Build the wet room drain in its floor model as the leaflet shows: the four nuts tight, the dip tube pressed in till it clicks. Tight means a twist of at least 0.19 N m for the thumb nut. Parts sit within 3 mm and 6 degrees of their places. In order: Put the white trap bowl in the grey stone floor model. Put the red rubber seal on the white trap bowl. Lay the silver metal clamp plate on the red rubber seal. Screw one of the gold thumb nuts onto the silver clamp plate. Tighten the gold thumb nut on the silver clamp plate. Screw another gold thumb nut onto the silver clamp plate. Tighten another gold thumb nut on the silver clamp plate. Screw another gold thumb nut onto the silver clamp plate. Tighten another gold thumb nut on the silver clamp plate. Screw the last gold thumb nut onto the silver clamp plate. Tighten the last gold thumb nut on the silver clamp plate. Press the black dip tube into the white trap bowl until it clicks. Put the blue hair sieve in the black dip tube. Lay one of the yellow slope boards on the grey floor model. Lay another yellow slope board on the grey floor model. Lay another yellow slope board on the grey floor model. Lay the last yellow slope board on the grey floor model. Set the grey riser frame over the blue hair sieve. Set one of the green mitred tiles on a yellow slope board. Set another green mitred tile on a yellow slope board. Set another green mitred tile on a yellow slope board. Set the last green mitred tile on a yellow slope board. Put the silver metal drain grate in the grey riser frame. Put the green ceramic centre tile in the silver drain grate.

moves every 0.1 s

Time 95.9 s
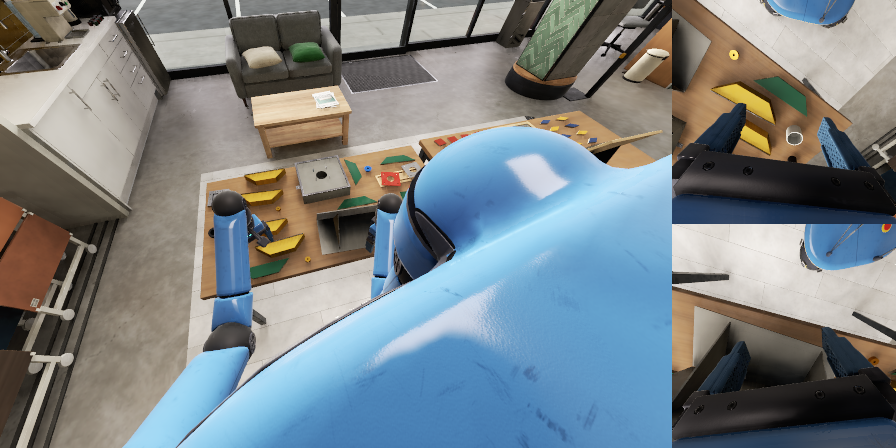C557 R542695353500600499425500434094e533656276 L434670335500600500425500434094e444638259

R500501500500500500460 L500501500
R493504498500498500460 L497506494502498500500
R481504495500495500460 L492509484504495501500
R467504492500491500500 L485512472505492501500
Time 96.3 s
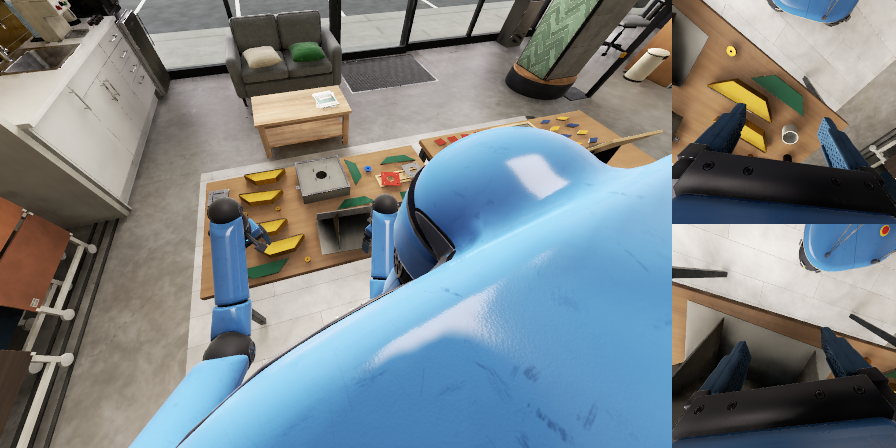C557 R536695352500600499428500430084e532656275 L432672330499600504428502430094e444640255

R455504489500488500460 L479515462504490500500
R448504487500486500460 L476517456503488500500
R445505487500485501460 L475518454502487500500
R445505487500485501460 L475519453500487500500
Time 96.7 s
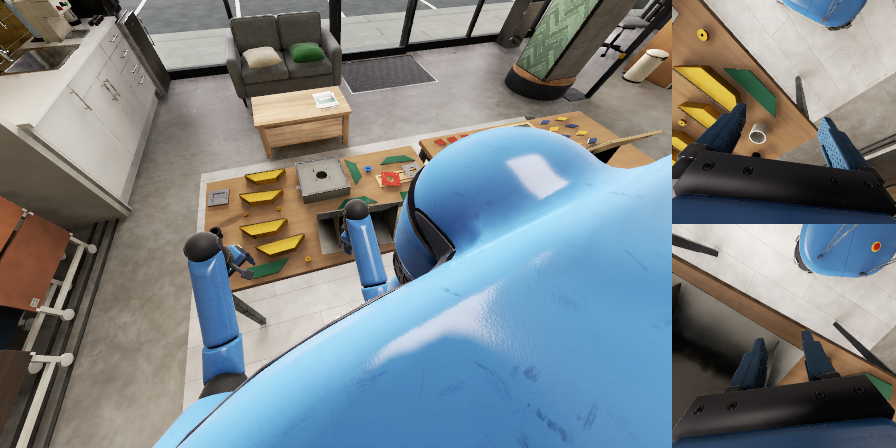C557 R513695347501600500445500416038e534656272 L421677311498600508442506418094e443650238

R446505487500485501463 L476519453498487500500
R446505487500484501500 L476519453498487499500
R445504487499484501500 L476518451497487499500
R444504487499485501500 L475517451496487499500
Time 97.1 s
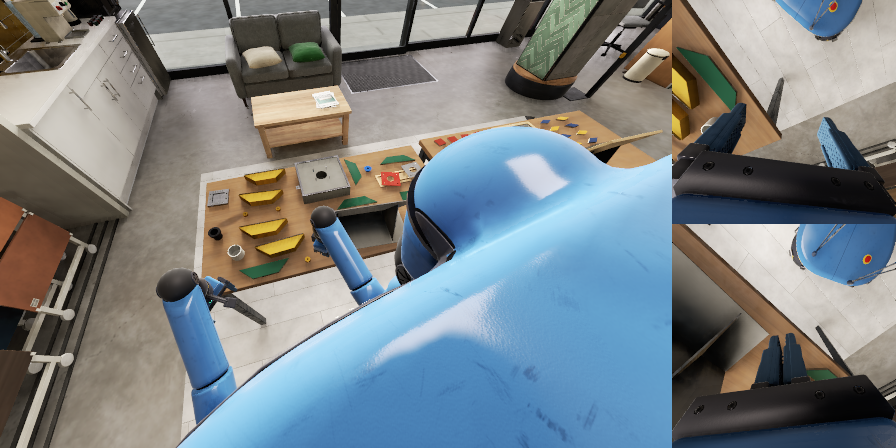C557 R492696342501600500464500407008e533656276 L411683292498600505458504409094e444654221

R444504487500485501500 L475518451496486499500
R444503486500485501500 L476519451497486499500
R443503486499485501500 L476519452497487499500
R444503487499484501500 L477518454498488499500
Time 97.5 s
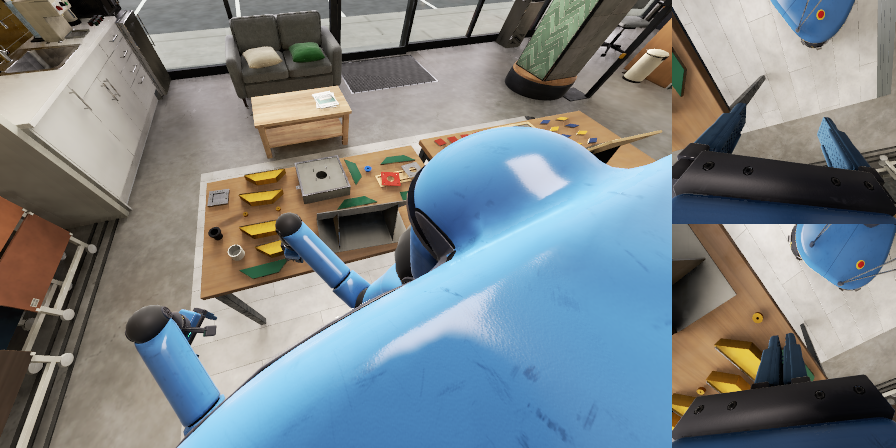C557 R467696336501600500486500401008e525655284 L401690270500600501478501403094e448656210

R445503488500484501500 L477517455499487500500
R444504487500485501500 L479516459499488501500
R444504487500485501500 L482514465499491501500
R445504487500485500500 L486512475500493500500
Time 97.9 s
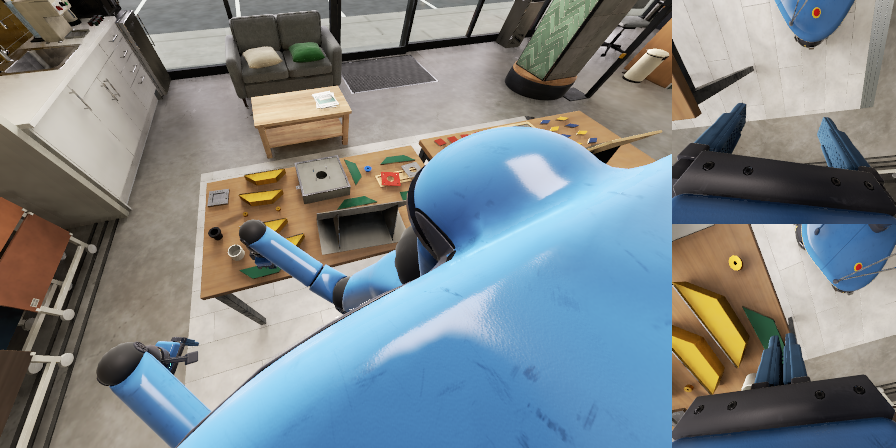C557 R439696329501600500513500401008e510652290 L391695251500600500496500400094e453656204

R444504488499485500500 L490510483500495500500
R444504488499485501500 L495507491
R445504488500485501500
R452504489500486501500
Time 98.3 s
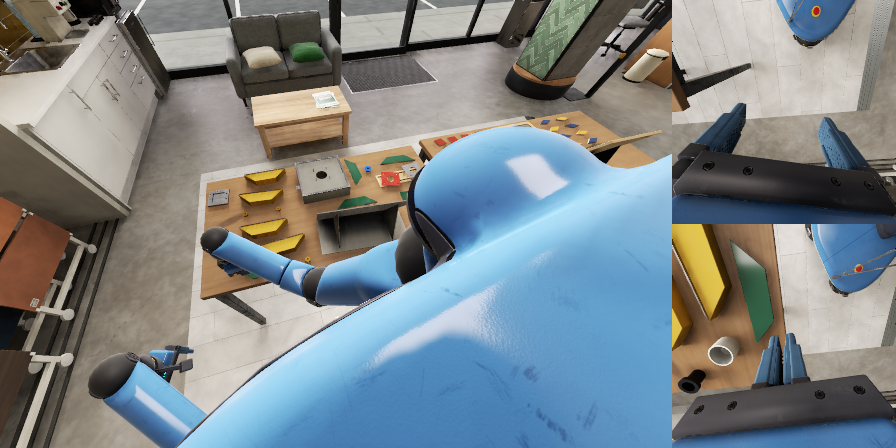C557 R418696324501600500533500405008e491644294 L389696247500600500499500400094e454656204

R460503491500489501500
R470503493500492501500
R480503496500494501500
R490503498
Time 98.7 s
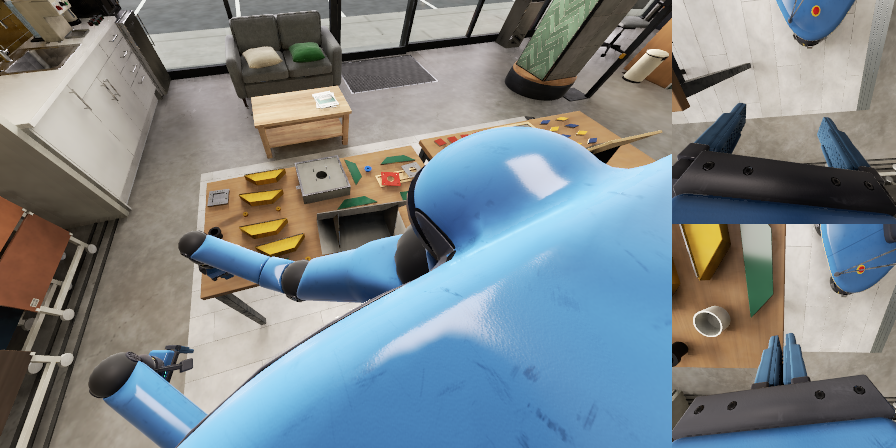C557 R404696321501600500546500411008e480636295 L389696248500600500499500400094e454656204

R496503500
hold
hold
hold
hold
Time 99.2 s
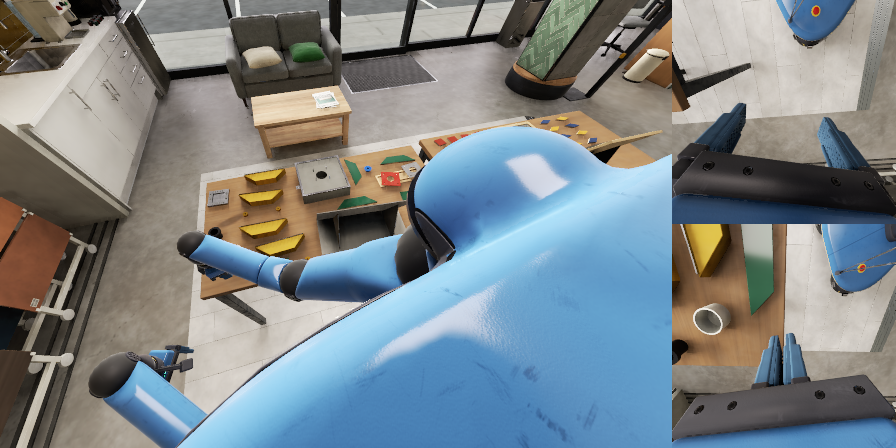C557 R403696321500600500546500411008e479636295 L389696248500600500499500400094e454656204

hold
R500506500 L500506500
R500508500 L500507500
L500506499
hold
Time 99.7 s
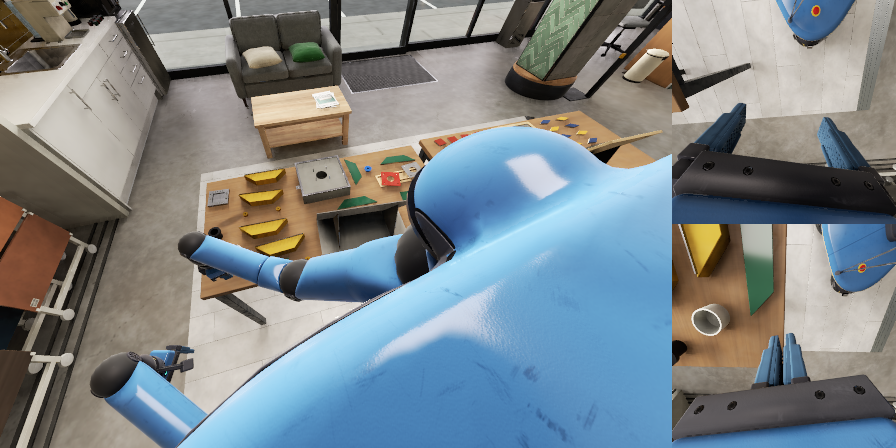C557 R403697321500600500546500411008e479636295 L389697247500600500499500400094e454656204

hold
hold
B502497502
B507489508
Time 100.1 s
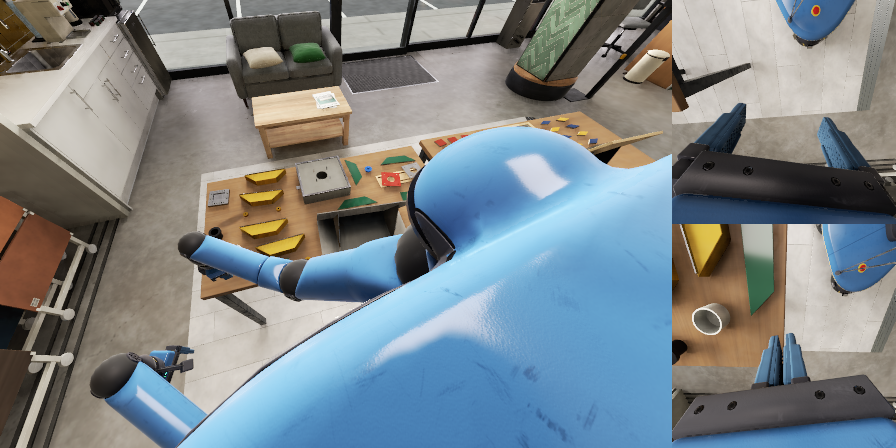C557 R403697321500600500546500411008e479636295 L389697248500600500499500400094e454656204

B513479515
B519470521
B525462527
B529455532
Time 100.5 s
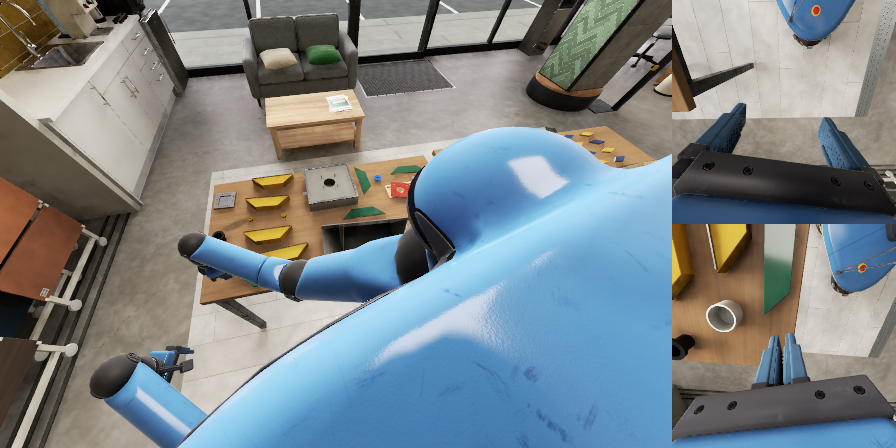C557 R403697321500600500546500411008e478636293 L389697248500600500499500400094e453656202

L500504503 B532450535
B534448537
B535447538
B534449537
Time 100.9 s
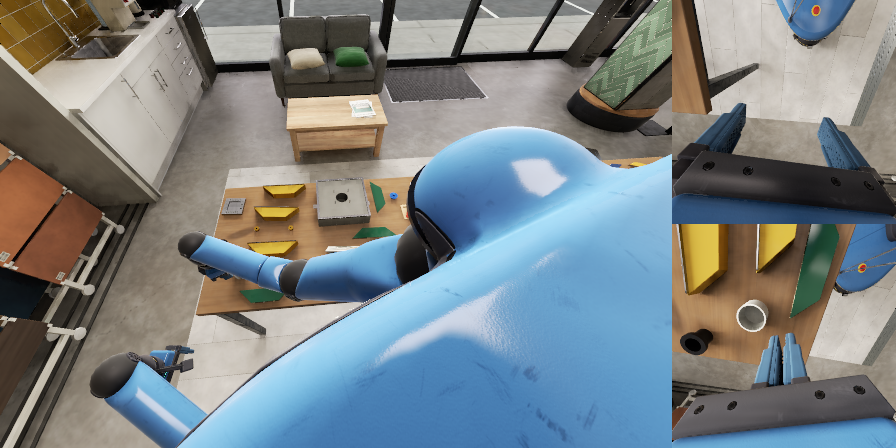C557 R403697321500600500546500411008e478636292 L389697247500600500499500400094e452656201

B532451536
B529455533
B525461528
B520469522
